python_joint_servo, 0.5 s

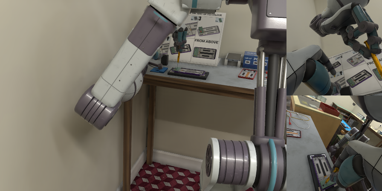R joints 112 -19 -104 47 -65 116 34, 632 250 937, -2 -10 -99, -82 -57 7, 0, tips 22 51 152, 25 67 154, 9 56 79. L joints 15 33 1 108 20 10 26, 707 349 904, 88 -31 -36, -41 -10 -91, 12, tips 22 -35 154, 23 -82 155, 9 -54 92. Torso joints 463. Base. Camera -817 214 1254, 92 13 -37, 15 -99 3
right.servo_j([1.949, -0.334, -1.823, 0.812, -1.132, 2.019, 0.589])
right.gripper.move(0.000)
right.move_thumb(0.022, 0.051, 0.152)
right.move_index(0.025, 0.067, 0.154)
right.move_middle(0.009, 0.056, 0.079)
left.servo_j([0.256, 0.580, 0.015, 1.877, 0.356, 0.175, 0.452])
left.gripper.move(0.012)
left.move_thumb(0.022, -0.035, 0.154)
left.move_index(0.023, -0.082, 0.155)
left.move_middle(0.009, -0.054, 0.092)
torso.move(0.463)
base.move(0.000, 0.000, 0.000)

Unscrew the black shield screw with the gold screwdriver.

right.servo_j([1.999, -0.360, -1.915, 0.885, -1.211, 2.013, 0.322])
right.move_thumb(0.026, 0.066, 0.147)
right.move_index(0.028, 0.050, 0.148)
left.servo_j([0.257, 0.581, 0.014, 1.875, 0.357, 0.176, 0.453])
left.gripper.move(0.013)
left.move_middle(0.009, -0.054, 0.093)
